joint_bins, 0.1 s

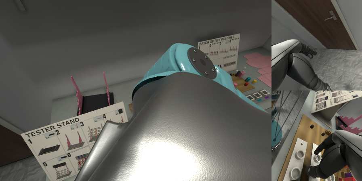R joints -60 6 54 76 105 -68 -121, -119 -472 77, 2 -1 -100, 94 35 1, 23, tips 15 20 124, 15 73 126, 6 44 75. L joints 75 43 -36 119 61 -115 51, 443 236 552, 0 0 -100, -100 0 0, 96, tips 15 12 123, 21 -106 124, 4 -106 125. Torso joints 497. Base. Head -71 50. Camera 47 -73 750, 21 -61 -76, -95 -32 0

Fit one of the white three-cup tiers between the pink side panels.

128 129 129 119 130 124 122 60 128 128 128 128 128 128 128 128 128 128 128 128 128 128 128 128 255 128 128 128 128 128 128 128 128 128 128 128 128 128 128 128
